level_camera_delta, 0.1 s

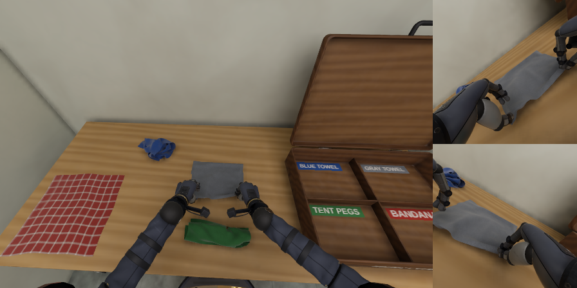R 97 744 334, -22 94 27, 0 -28 96, 0, tips 15 42 125, 23 47 125, 7 52 126, -10 43 56, -22 42 51. L -92 724 324, 10 97 20, -13 21 -97, 26, tips 15 -27 125, 24 -68 125, 6 -68 125, -10 -41 66, -22 -39 60. Base. Head 0 50. Camera 771, 0 77 64, 100 0 0

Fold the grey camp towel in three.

R500501501t502515495i499495498m499492496r500500500l501500501 L515511503495495498495t500495499i500502500m500502500r500500499l500500499 B500500500 E500501
